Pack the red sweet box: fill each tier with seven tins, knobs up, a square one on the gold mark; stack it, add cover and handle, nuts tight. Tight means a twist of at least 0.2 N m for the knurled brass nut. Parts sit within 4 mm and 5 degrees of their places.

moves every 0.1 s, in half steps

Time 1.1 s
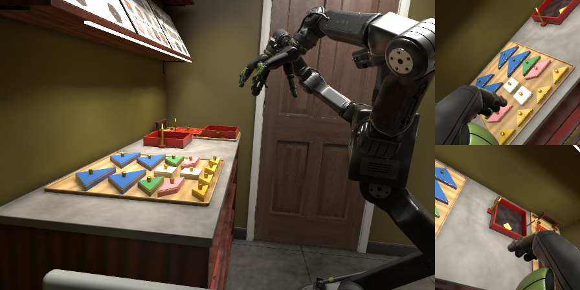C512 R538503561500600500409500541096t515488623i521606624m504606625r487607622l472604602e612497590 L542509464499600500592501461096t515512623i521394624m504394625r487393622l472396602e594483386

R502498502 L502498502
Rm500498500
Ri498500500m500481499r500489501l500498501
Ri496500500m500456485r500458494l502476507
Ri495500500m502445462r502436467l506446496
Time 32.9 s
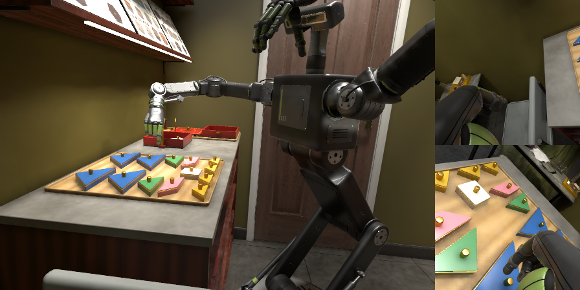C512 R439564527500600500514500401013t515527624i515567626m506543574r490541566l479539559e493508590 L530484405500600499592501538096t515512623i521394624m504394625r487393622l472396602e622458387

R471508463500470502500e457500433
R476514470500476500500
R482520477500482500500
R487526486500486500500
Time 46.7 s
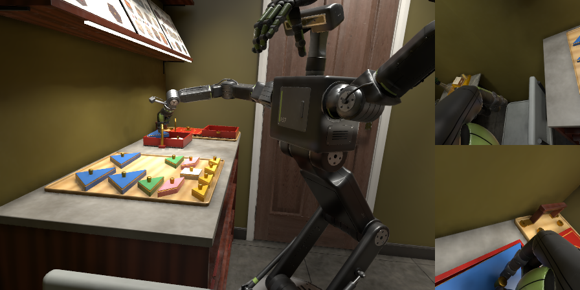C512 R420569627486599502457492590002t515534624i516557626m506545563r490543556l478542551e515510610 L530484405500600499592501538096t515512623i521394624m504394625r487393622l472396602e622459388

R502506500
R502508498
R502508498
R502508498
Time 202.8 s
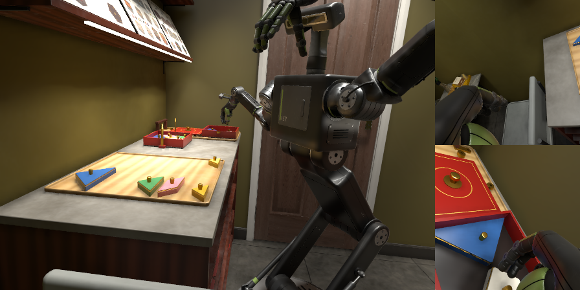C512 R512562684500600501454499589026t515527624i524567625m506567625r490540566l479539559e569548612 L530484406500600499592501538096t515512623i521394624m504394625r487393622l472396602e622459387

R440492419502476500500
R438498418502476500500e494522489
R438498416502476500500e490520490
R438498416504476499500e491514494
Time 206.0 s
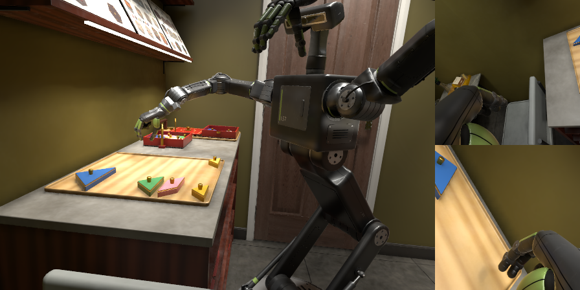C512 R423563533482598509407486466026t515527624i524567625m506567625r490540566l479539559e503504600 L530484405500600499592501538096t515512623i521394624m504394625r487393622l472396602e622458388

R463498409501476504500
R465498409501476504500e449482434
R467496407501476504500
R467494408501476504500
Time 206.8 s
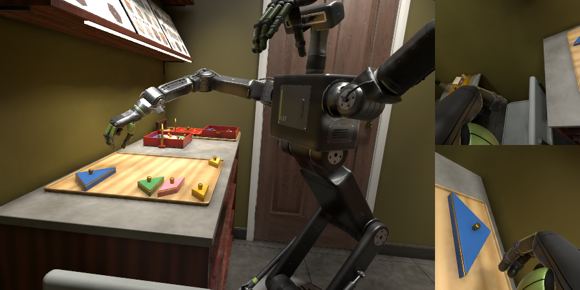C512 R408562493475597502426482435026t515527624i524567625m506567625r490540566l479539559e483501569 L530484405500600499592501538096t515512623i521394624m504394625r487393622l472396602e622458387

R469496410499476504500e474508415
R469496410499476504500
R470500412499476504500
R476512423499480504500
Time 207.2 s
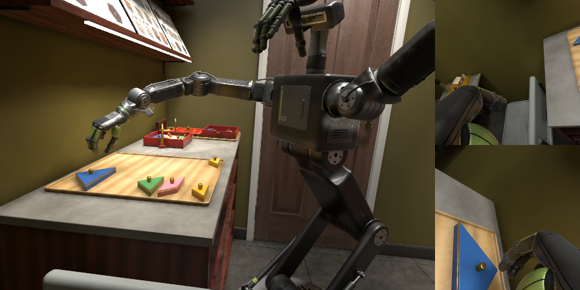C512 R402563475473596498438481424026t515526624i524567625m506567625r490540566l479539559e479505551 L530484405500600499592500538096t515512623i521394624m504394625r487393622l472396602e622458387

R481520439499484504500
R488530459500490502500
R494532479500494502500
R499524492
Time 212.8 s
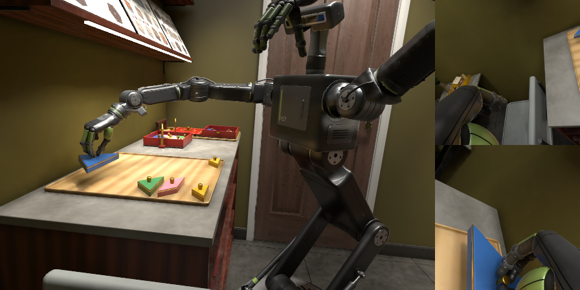C512 R399562471479598492438481423005t515538623i523559625m506558624r490542556l478542551e478509546 L530485405500600499592500538096t515512623i521394624m504394625r487393622l472396602e623459387

R538438572500514498500e514438587
R542454582500516498500
R545474587500518498500
R547488589500520500500
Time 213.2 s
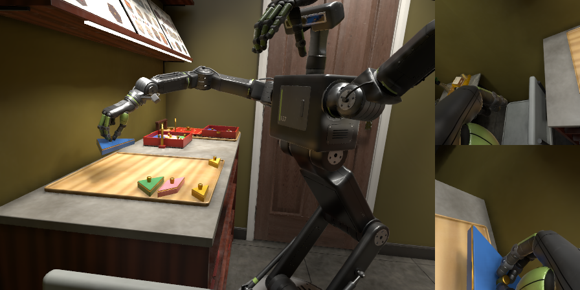C512 R408553488479598494430481431005t515538623i523559625m506558624r490542556l478542551e483498566 L530484405500600499592500538096t515512623i521394624m504394625r487393622l472396602e622459387

R547494589500520500500
R547496589500520500500
R547496589500520498500e543498578
R547498589502518498500
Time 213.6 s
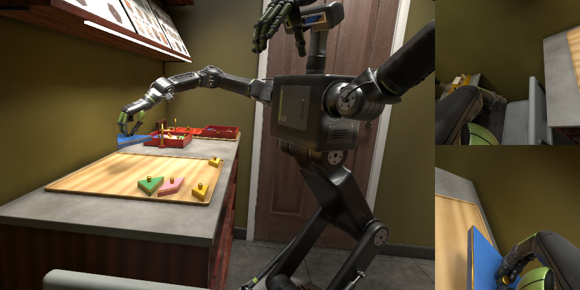C512 R418552507478598497420480443005t515538623i523559625m506558624r490542556l478542551e491496584 L530484405500600499592500538096t515512623i521394624m504394625r487393622l472396602e622459387

R545498589502518500500
R545498589502520500500
R547498589500520500500t502511497r500501500
R547496589500520500500
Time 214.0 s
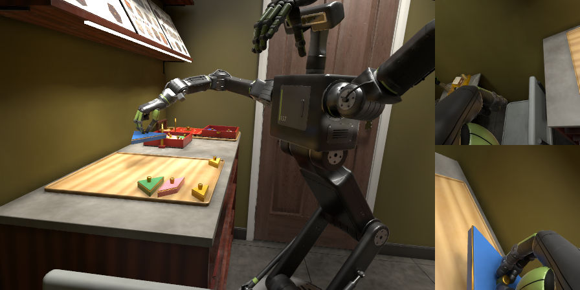C512 R427552526478597500413480455005t515538623i523559625m506558624r490543556l478542551e503501600 L530484405500600499592500538096t515512623i521394624m504394625r487393622l472396602e622458387

R547496589502520498500
R547496589502518498500
R547496591502518500500
R547496591502520500500
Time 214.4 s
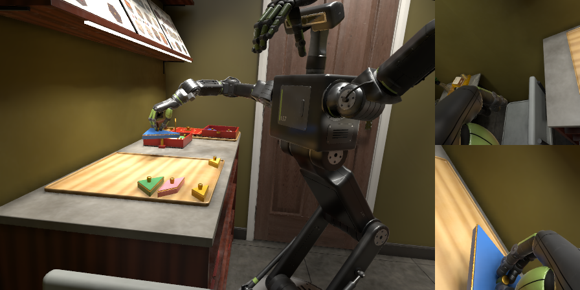C512 R437552546478598503407481468005t516538623i523559625m506558624r490543556l478542551e519509612 L530484405500600499592500538096t515512623i521394624m504394625r487393622l472396602e622458387

R547496589502520500500
R547498589502518500500e581556530
R547498589502518498500t500512495m499495498e582560524
R545498589500520498500e578556514
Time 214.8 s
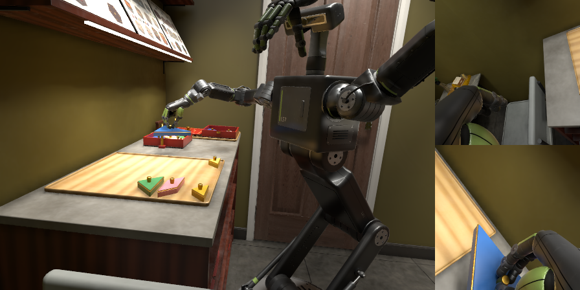C512 R448552565479598507404481481005t516538623i523559625m506558624r490543556l478542551e537521619 L530484405500600499592500538096t515512623i521394624m504394625r487393622l472396602e622459388

R545496587500520500500e579548508
R545498587502520500500t501512496i499492498m500494498e576544502
R545496587502520500500e573540499
R545498587502518498500e568536496
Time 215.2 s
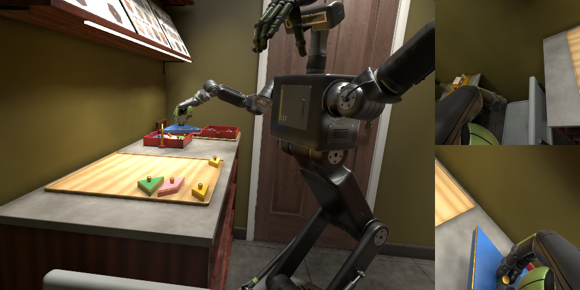C512 R457552585480598510402480496004t516539623i524558625m506557624r490543556l478542551e553531620 L530484405500600499592501538096t515512623i521394624m504394625r487393622l472396602e622458387

R545498587500518498500t500514495i498492497m500493497e566532492
R545498587500520500500e563526488
R547498587502520500500e559522487
R544496585502520500500e554518486
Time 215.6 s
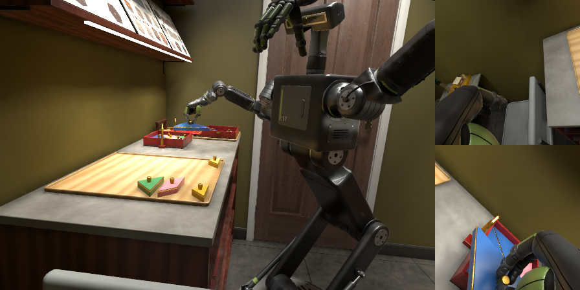C512 R466552602482598512402481508004t516538623i523557625m506557624r490543556l478542551e567537617 L530484406500600499592501538096t515512623i521394624m504394625r487393622l472396602e622459388

R544496585500520500500e546516487
R544498585500520500500e542512486
R544500585502520498500e538510487
R543496588502518500500e532504488
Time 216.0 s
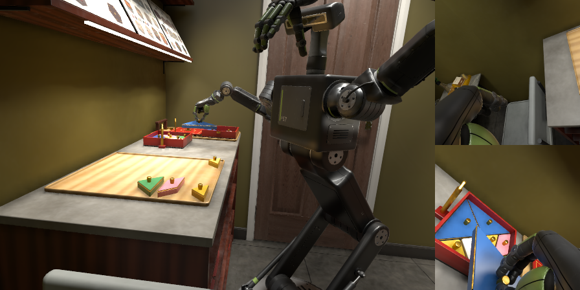C512 R477552623484598515405481524004t516538623i523557625m506557624r490543556l478542551e577540614 L530484406500600499592501538096t515512623i521394624m504394625r487393622l472396602e622458388

R543498588500518500500e528504489
R542498586500520500500e523504492
R542496586502520500500e519500494
R542498586502520500500e515498495
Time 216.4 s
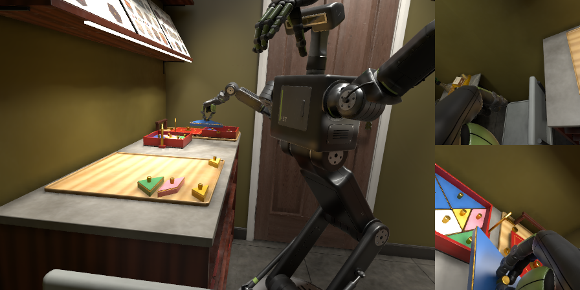C512 R485553640486598516409481536004t516538623i523557625m506557624r490543556l478542551e583541612 L530484406500600499592501538096t515512623i521394624m504394625r487393622l472396602e622459388

R542498586502520500500e511496496
R542498586502520500500e508496499
R545496587502520500500e504494501
R544498585500520500500e500492502
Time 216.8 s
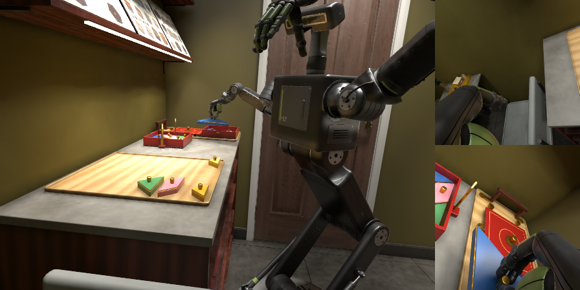C512 R495553660489598519415481549004t516538623i523557625m506557624r490543556l478542551e584540612 L530484406500600499592501538096t515512623i521394624m504394625r487393622l472396602e622459388

R542504582500518500500e497492505
R533518569502516500500e496500503
R526532552502512500500
R516536532502508500500
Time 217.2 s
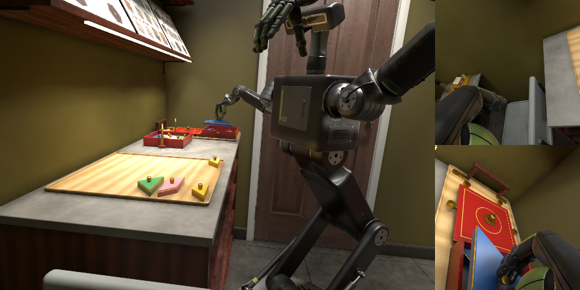C512 R504556677491598519422481559004t516539623i523557625m506557624r490543556l478542551e584540612 L530484406500600499592501538096t515512623i521394624m504394625r487393622l472396602e622459388

R509534517
R505524507502502500500
R503512504
hold
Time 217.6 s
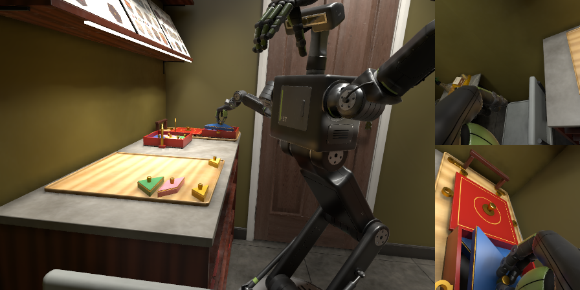C512 R506563681492598520423481561004t516539623i523557625m506557624r490543556l478542551e584542611 L530484406500600499592501538096t515512623i521394624m504394625r487393622l472396602e622459388

hold
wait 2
R499496496
R497496492m500494498
hold
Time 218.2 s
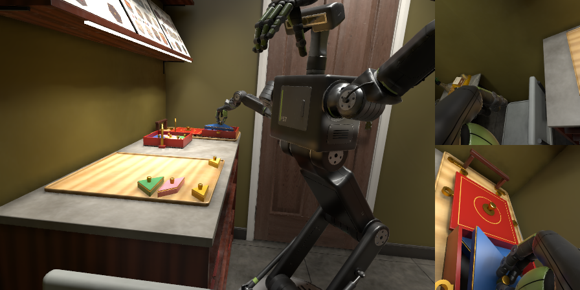C512 R506563681492598520423481561004t516539623i523557625m506557624r490543556l478542551e584542611 L530484406500600499592501538096t515512623i521394624m504394625r487393622l472396602e622459388

hold
hold
R499496496498500500500
R500496498496500501500
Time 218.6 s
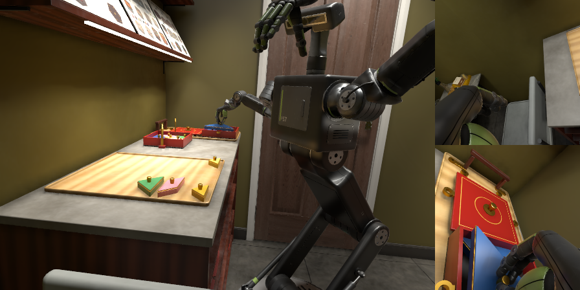C512 R506563681492598520423481561004t515539623i523557625m506557625r490543556l478542551e584542611 L530484406500600499592501538096t515512623i521394624m504394625r487393622l472396602e622459388

R500498500494498499500
R500498500492496499500
R498498500490494500500
R498496502490494500500
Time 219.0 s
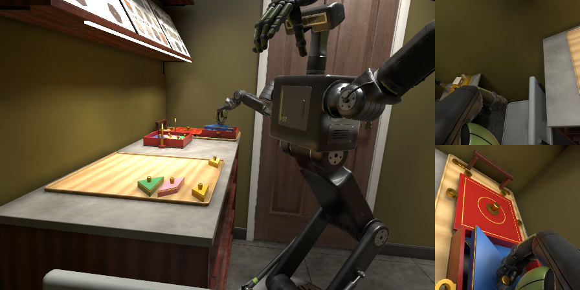C512 R506564681492599514422485560004t515539623i523557625m506557625r490543556l478542551e583541612 L530484406500600499592501538096t515512623i521394624m504394625r487393622l472396602e622459388

R500496502488496502500
R500496500488496502500
R498498500490494500500
R498502500492496499500
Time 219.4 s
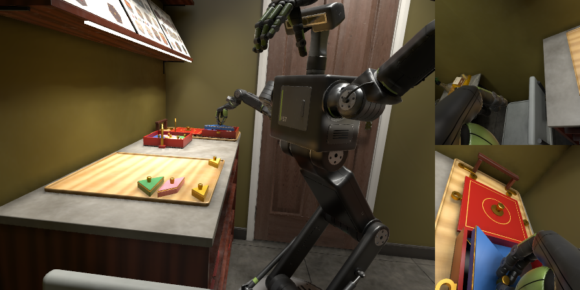C512 R506564682491599505419490558004t515539623i523557625m506557625r490543556l478542551e580539614 L530484406500600499592501538096t515512623i521394624m504394625r487393622l472396602e622459388

R500504498494498501500
R500506498
R500508498
R500508498
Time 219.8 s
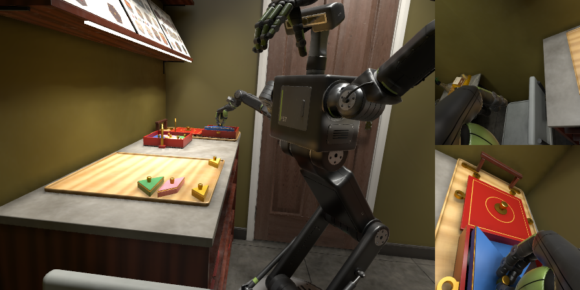C512 R506566682490599502419491558004t515539623i523557625m506557625r490543556l478542551e579540614 L530484406500600499592501538096t515512623i521394624m504394625r487393622l472396602e622459387

R500508498
R500508498
R499508496
R499506496
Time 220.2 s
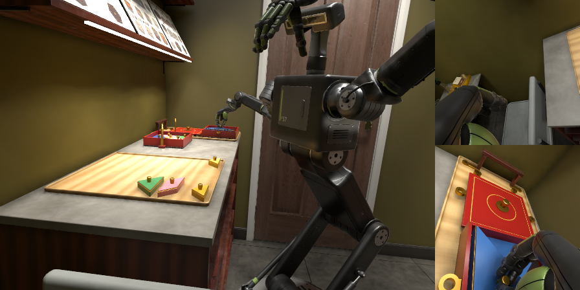C512 R506568682490600502419491558004t515539623i523557625m506557625r490543556l478542551e579541614 L530484406500600499592501538096t515512623i521394624m504394625r487393622l472396602e622459387

R498504498
R498502498
hold
hold
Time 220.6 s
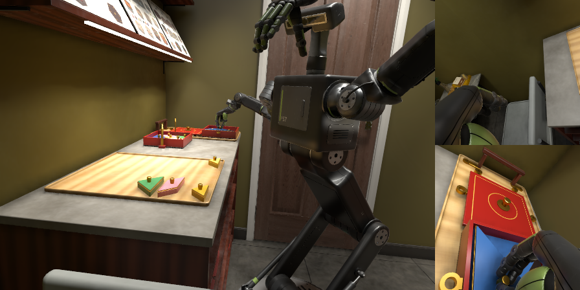C512 R506570682490600502419491558004t515539623i523557625m506557625r490543556l478542551e579541613 L530484406500600499592501538096t515512623i521394624m504394625r487393622l472396602e622459387

hold
R499496496
R501500494
R501502494
R499506496
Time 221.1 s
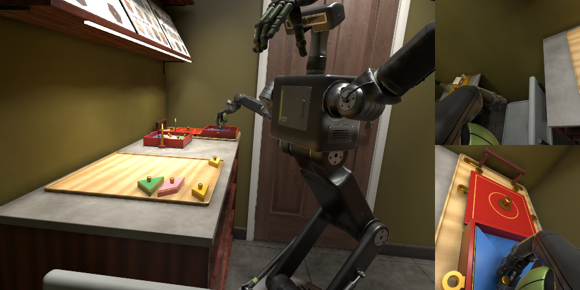C512 R506570681490599502419491558004t515539623i523557625m506557625r490543556l478542551e580542613 L530484406500600499592501538096t515512623i521394624m504394625r487393622l472396602e622459387

R499508496
R500508498
R500506498
R500506498
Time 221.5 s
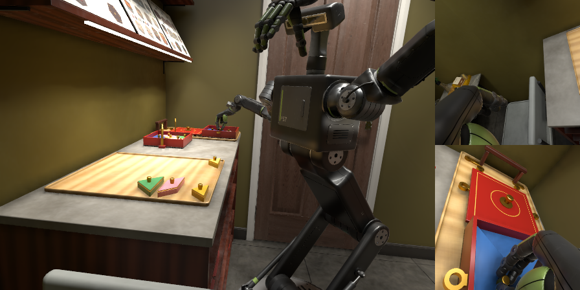C512 R506573681490599502419491558004t515539623i523557625m506557625r490543556l478542551e580542613 L530484406500600499592501538096t515512623i521394624m504394625r487393622l472396602e622459388

R500506498
R500504498
R500502498
R497500496
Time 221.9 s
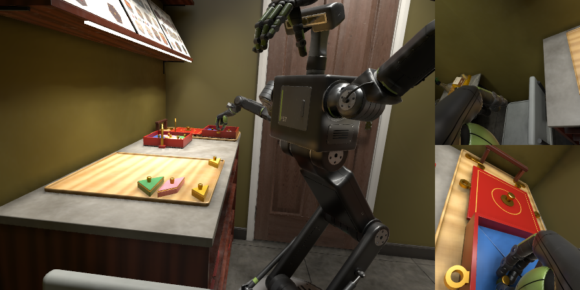C512 R506574681490600502419491558004t515539623i523557625m506557625r490543556l478542551e580543612 L530484406500600499592501538096t515512623i521394624m504394625r487393622l472396602e622459388

R497500496
R500500498
R500500498
hold
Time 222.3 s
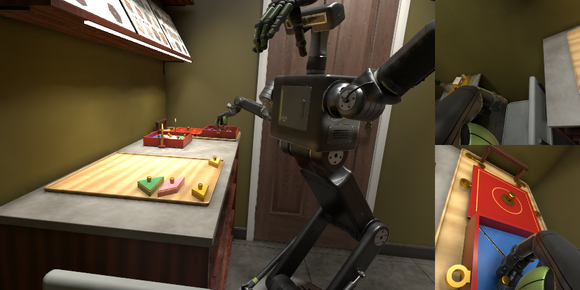C512 R506575681490600502419491558004t515539623i523557625m506557625r490543556l478542551e580543612 L530484406500600499592501538096t515512623i521394624m504394625r487393622l472396602e622459388

R500500498
R500500498
R499500496t499514495
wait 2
R500496498
hold
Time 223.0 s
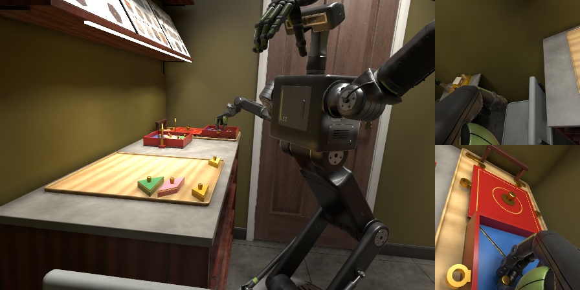C512 R506575681490600502419491558004t515539623i523557625m506557625r490543556l478542551e580544612 L530484406500600499592501538096t515512623i521394624m504394625r487393622l472396602e622459388

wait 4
R498498498
hold
R495500497502498500500
hold
R497500496500498500500
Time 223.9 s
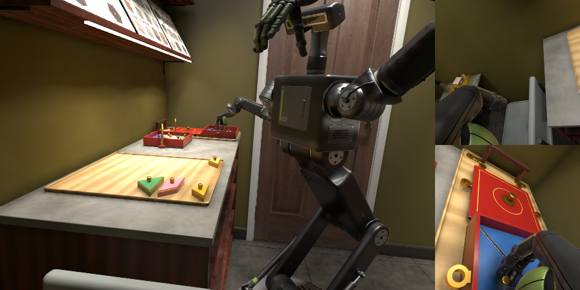C512 R506575681490599503418490557004t515539623i523557625m506557625r490543556l478542551e579544612 L530484405500600499592501538096t515512623i521394624m504394625r487393622l472396602e622459388

hold
hold
R500496498
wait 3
R497498496t500512496i499494498
Rt500505498i499497499m500498499
Rt500499500i500501500m500501500
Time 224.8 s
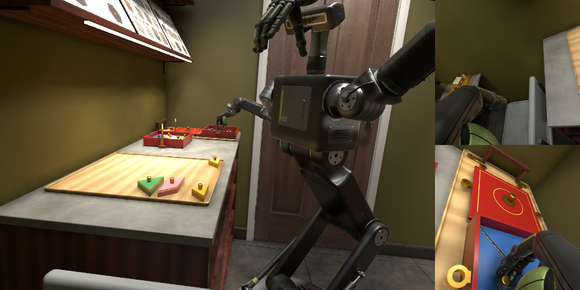C512 R506575681490599502418490557005t515538624i524558625m506557625r490543556l478542551e579544612 L530484406500600499592501538096t515512623i521394624m504394625r487393622l472396602e622459388

R500498498t500497500i500503500m500503500
Rt500496500i500505500m500505500
Rt500493500i500506500m500506500r500498503l500499501
Ri500505500m500505500r500499503l501498505
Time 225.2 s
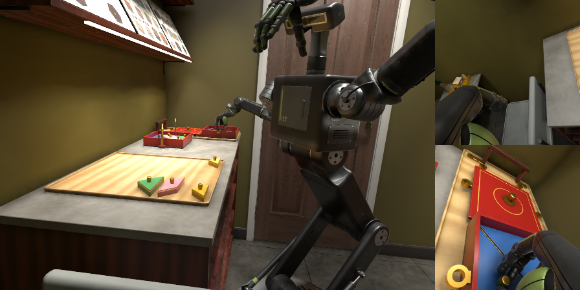C512 R506576681490599502418491557016t515532624i524563625m506563625r490542558l478541552e579544612 L530484406500600499592501538096t515512623i521394624m504394625r487393622l472396602e622459388

Ri500502500m500502500r500498507l500499504
Rl500499503
Rr500500504l500500502
Rt500499501r500500502
Rm501500501r500500502l501500502
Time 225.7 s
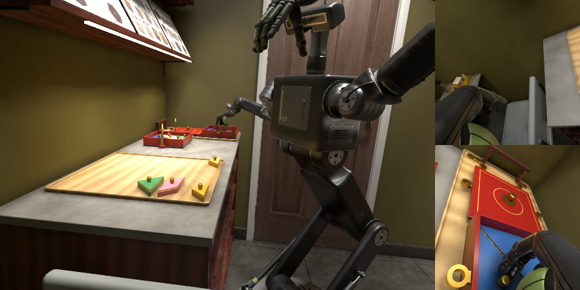C512 R506575681490599502418491557020t515529624i524565625m506564625r490541564l478540557e579544612 L530484406500600499592501538096t515512623i521394624m504394625r487393622l472396602e622459388

hold
Rt500497500i500503500m500503500l500500502
R497488496m500503500r500499501
R497476494
R494462489
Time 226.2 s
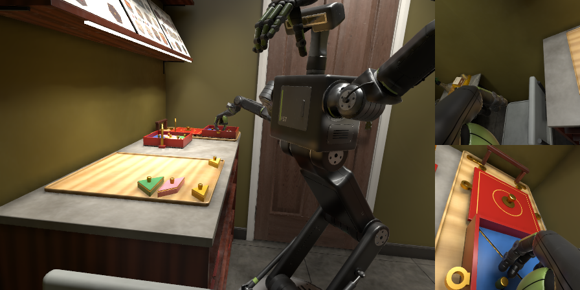C512 R506573681490599502418491557026t515526624i524567625m506567625r490540566l478540559e580543613 L530484406500600499592501538096t515512623i521394624m504394625r487393622l472396602e622459388

R490452481500498500500l501499501
R481450461500494500500
R470456438500490500500
R463472421500486500500
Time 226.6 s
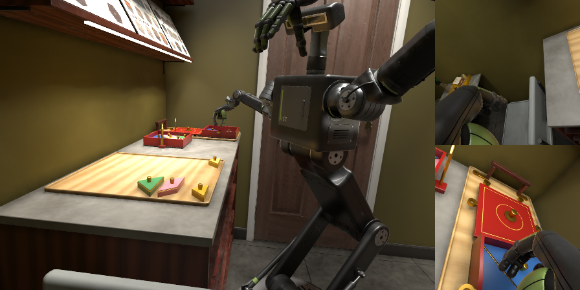C512 R502564673490599502416490553026t515526624i524567625m506567625r490540566l479539560e581540613 L530484406500600499592501538096t515512623i521394624m504394625r487393622l472396602e622459388

R459488412500484500500
R457498408500484498500e505514493
R458498406500486500500e501514494
R458498406500484500500e499510496
